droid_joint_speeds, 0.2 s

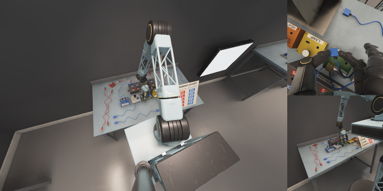R joints 17 57 12 112 -43 39 -77, 533 -127 937, -34 -21 -91, -33 94 -10, 20, tips 0 -25 176, 30 96 176, 0 18 178, -30 94 176. Torso joints 753. Camera 3 176 1890, 49 -21 -85, -40 -92 0

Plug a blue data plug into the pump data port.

[0.04, -0.20, -0.11, 0.33, -0.12, -0.70, 0.30, 0.97, 0.000, 0.000, 0.000, 0.000, 0.000, 0.000, 0.000, 0.000, 0.000, 0.000, 0.000, 0.000, 0.000]
